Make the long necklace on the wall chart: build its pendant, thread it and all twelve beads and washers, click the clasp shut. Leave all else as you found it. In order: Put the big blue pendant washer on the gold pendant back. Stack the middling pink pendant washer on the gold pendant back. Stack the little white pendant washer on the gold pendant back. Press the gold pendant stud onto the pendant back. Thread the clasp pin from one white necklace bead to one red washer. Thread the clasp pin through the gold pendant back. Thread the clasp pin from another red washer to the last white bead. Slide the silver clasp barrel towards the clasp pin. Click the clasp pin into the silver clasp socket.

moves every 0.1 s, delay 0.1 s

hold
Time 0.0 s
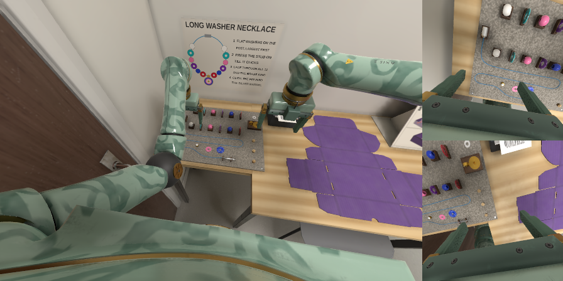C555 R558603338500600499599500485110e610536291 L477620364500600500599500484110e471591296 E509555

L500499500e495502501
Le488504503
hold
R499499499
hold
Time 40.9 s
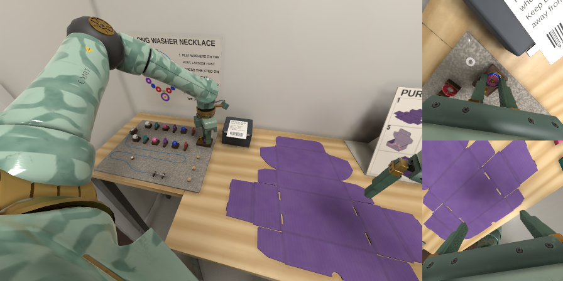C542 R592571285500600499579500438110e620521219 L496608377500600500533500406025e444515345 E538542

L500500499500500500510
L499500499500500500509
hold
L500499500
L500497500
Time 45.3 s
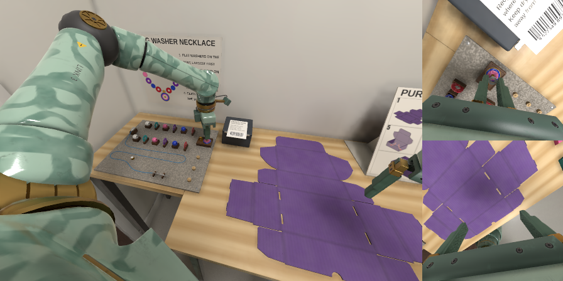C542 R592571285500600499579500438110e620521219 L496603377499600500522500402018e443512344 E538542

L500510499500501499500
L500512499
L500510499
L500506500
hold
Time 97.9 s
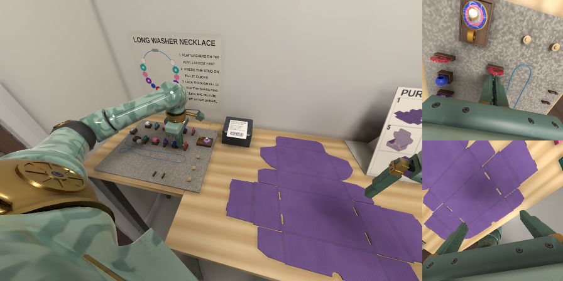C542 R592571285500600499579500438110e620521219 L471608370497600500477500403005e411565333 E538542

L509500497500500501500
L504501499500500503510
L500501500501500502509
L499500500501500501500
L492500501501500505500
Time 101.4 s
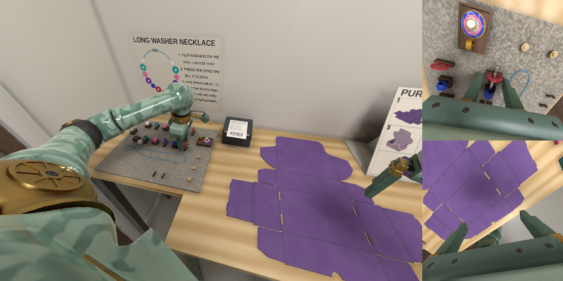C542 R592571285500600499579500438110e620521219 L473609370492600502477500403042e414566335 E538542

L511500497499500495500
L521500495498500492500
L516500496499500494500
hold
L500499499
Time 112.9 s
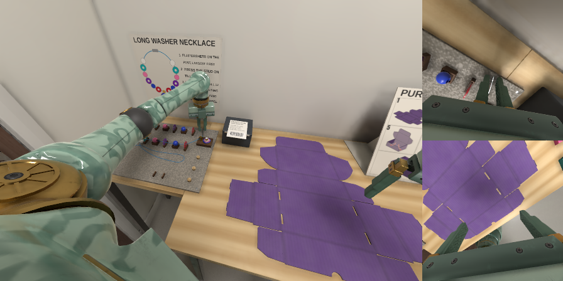C542 R592572285500600499579500438110e620521219 L491612400500600494599500512014e447563346 E538542

hold
hold
hold
hold
hold
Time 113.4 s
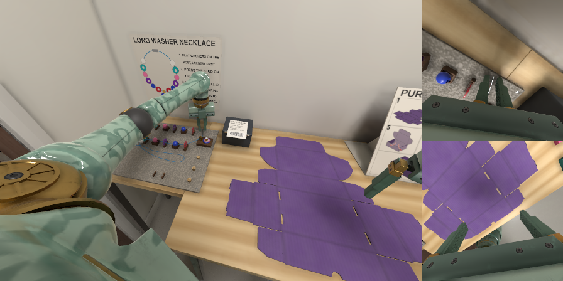C542 R592572285500600499579500438110e620521219 L491612400500600494599500512014e447563346 E538542

hold
hold
hold
hold
hold
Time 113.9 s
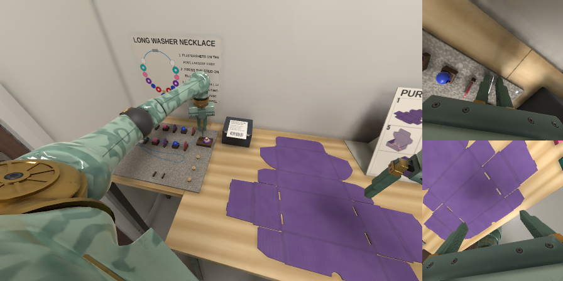C542 R592572285500600499579500438110e620521219 L491612400500600494599500512014e447563346 E538542

hold
hold
hold
hold
hold
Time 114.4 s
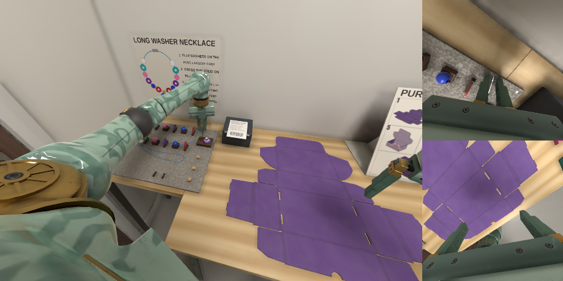C542 R592572285500600499579500438110e620521219 L491612400500600494599500512014e447563346 E538542

hold
hold
hold
hold
hold
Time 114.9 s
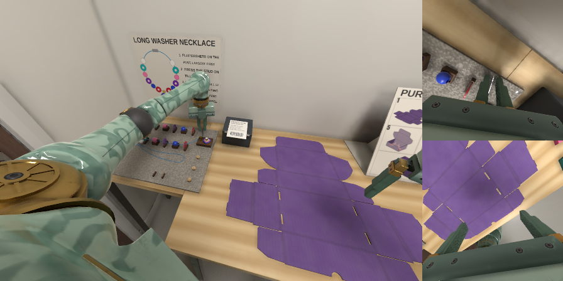C542 R592572285500600499579500438110e620521219 L491612400500600494599500512014e447563346 E538542

hold
hold
hold
hold
hold
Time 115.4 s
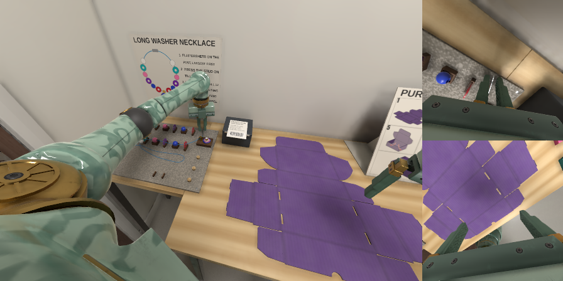C542 R592572285500600499579500438110e620521219 L491612400500600494599500512014e447563346 E538542

hold
hold
hold
hold
hold
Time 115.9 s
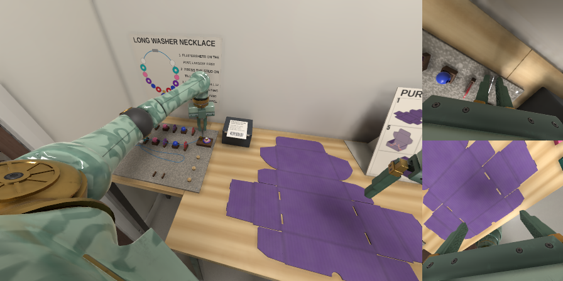C542 R592572285500600499579500438110e620521219 L491612400500600494599500512014e447563346 E538542

hold
hold
hold
hold
hold
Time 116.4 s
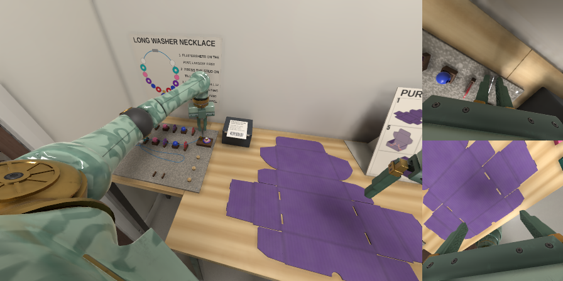C542 R592572285500600499579500438110e620521219 L491612400500600494599500512014e447563346 E538542

hold
hold
hold
hold
hold
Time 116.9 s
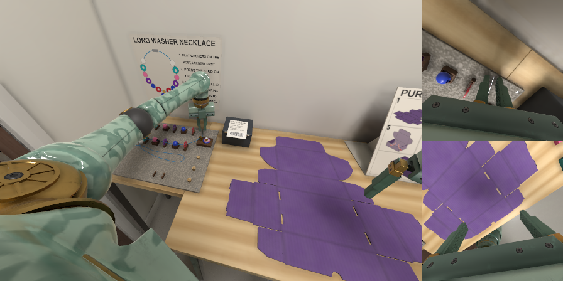C542 R592572285500600499579500438110e620521219 L491612400500600494599500512014e447563346 E538542

hold
hold
hold
hold
hold
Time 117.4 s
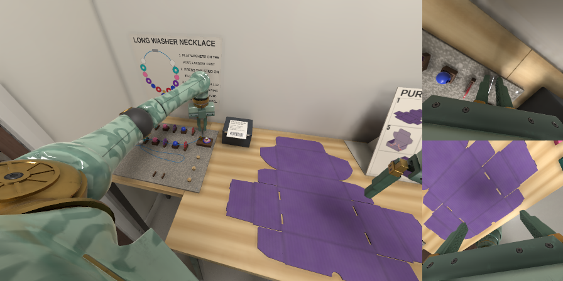C542 R592572285500600499579500438110e620521219 L491612400500600494599500512014e447563346 E538542

hold
hold
hold
hold
hold
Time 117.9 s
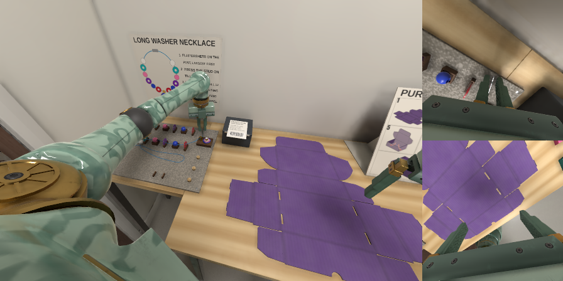C542 R592572285500600499579500438110e620521219 L491612400500600494599500512014e447563346 E538542

hold
hold
hold
hold
hold
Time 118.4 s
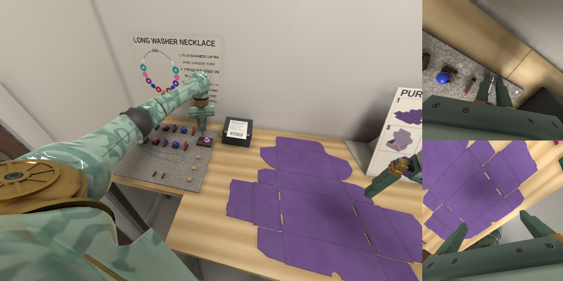C542 R592572285500600499579500438110e620521219 L491612400500600494599500512014e447563346 E538542

hold
L500492499501503500500
L500485497501508500500
L499487497501521499500
L499493497501534499500
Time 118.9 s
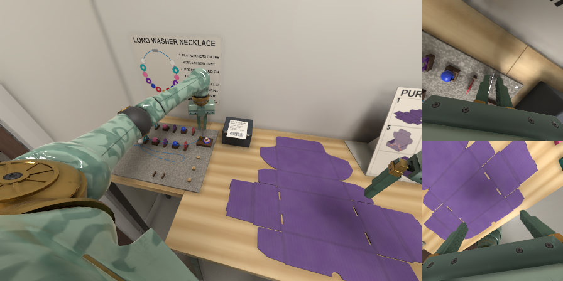C542 R592572286500600499579500438110e620521219 L491608399500600495600500496014e446562346 E538542

L500497496501541499500
L500497496501543499500e500507498
L500497495501543499500
L500497495501543499500
L500497495501543499500
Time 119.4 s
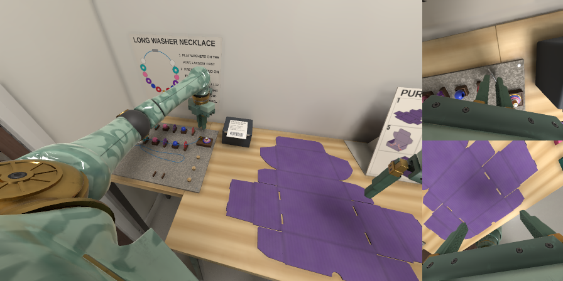C542 R592572285500600499579500438110e620521219 L491607397499600497574499433014e445565345 E538542

L500497495501543499500
L500498495502543499500
L500498495502542499504
L500500495501542500500e500509497
L500501494500543500500e502510497
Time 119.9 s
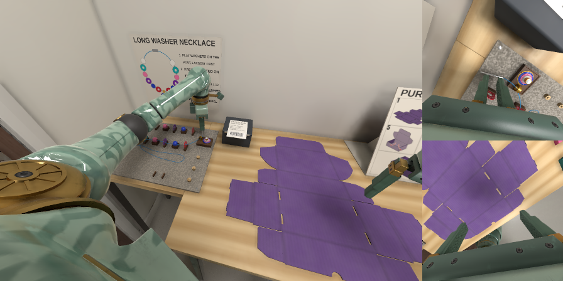C542 R592571285500600499579500438110e620521219 L491605395500600500496500400018e443568344 E538542

L500502494500543500500e502509497
L499502494500543500500e501508496
L500503494500543500500
L500504494500543500500e497503498
L500504494500543500500e496502499
